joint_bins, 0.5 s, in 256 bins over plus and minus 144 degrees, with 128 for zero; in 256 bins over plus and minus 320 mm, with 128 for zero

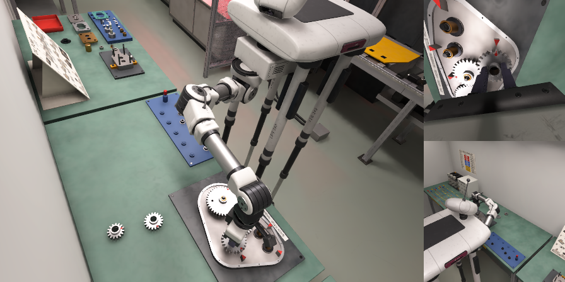R joints -15 110 -99 76 -69 87 156, 598 484 73, 0 0 -100, 92 39 0, 29. Torso joints 575. Base. Camera 922 681 832, -45 -53 -72, -84 53 13

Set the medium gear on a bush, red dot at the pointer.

128 127 127 129 127 127 128 2 128 128 128 128
